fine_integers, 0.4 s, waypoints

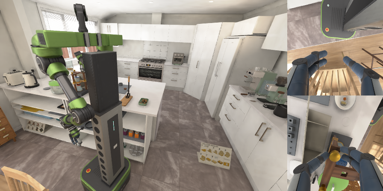R 742 -404 1225, -1 1 -100, -62 78 1, 28, tips 0 -23 144, 12 21 145, -12 24 146. L 37 219 840, 0 0 -100, -100 0 0, 40, tips 0 29 145, 12 -28 146, -12 -28 146. Base. Camera -792 582 1675, 44 -78 -44, -86 -51 4
74185,-40376,122537,10345,-29609,-156,2787,0,-2287,14432,1152,2060,14546,-1151,2359,14629,3698,21923,84039,-22237,22180,58,3962,0,2881,14505,1151,-2791,14641,-1151,-2790,14641,0,0,0

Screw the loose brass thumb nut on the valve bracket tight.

74224,-40665,123091,16241,-26915,85,2407,0,-2505,14554,1151,1515,14632,-1152,1744,14665,3729,21875,84041,-22232,22176,44,3989,0,2906,14509,1151,-2730,14655,-1151,-2730,14655,6,-4,0
